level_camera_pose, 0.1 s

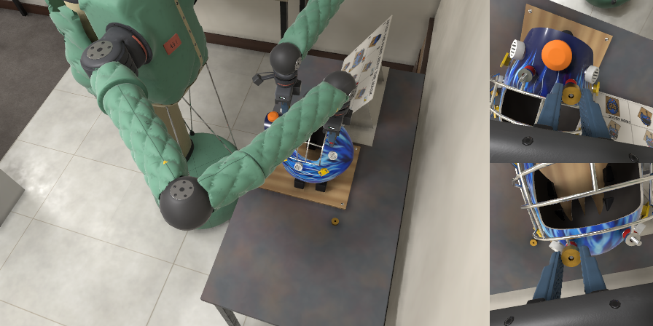R 167 1033 728, 0 100 -1, 32 1 95, 22. L 32 1033 849, 0 100 0, 23 0 97, 22. Base. Camera 2044, -8 85 53, 100 10 0
R542758432500600499532501595022 L508758462500600500523500597022 B500500500

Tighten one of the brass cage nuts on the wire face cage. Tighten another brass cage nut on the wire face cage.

R541758432501600500570500572000 L508758462499600500564500577000
